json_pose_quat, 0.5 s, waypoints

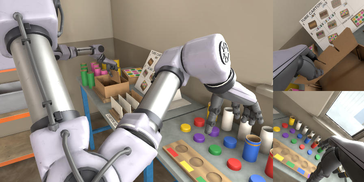R 440 -380 1077, 0 0 -100, 100 0 0, 96, tips 15 -12 123, 26 105 124, 5 106 125, -16 106 122, -40 102 103. L 506 629 900, 9 4 -100, -100 3 -9, 0, tips 15 -35 125, 21 -49 123, 5 -49 123, -12 -44 55, -28 -40 51. Base. Camera 36 -684 1374, 41 82 -40, 89 -46 -4
{"right": {"position": [0.440, -0.380, 1.077], "rotation": [0.001, 0.707, 0.707, 0.000], "gripper": 0.096, "thumb": [0.015, -0.012, 0.123], "index": [0.026, 0.105, 0.124], "middle": [0.005, 0.106, 0.125], "ring": [-0.016, 0.106, 0.122], "little": [-0.040, 0.102, 0.103]}, "left": {"position": [0.506, 0.629, 0.900], "rotation": [0.046, -0.697, 0.716, -0.016], "gripper": 0.000, "thumb": [0.015, -0.035, 0.125], "index": [0.021, -0.049, 0.123], "middle": [0.005, -0.049, 0.123], "ring": [-0.012, -0.044, 0.055], "little": [-0.028, -0.040, 0.051]}, "base": [0.000, 0.000, 0.000]}

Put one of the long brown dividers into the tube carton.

{"left": {"position": [0.506, 0.628, 0.899], "rotation": [0.046, -0.697, 0.715, -0.018], "gripper": 0.006, "thumb": [0.015, -0.031, 0.124], "index": [0.021, -0.054, 0.124], "middle": [0.005, -0.054, 0.123], "ring": [-0.012, -0.043, 0.056]}}
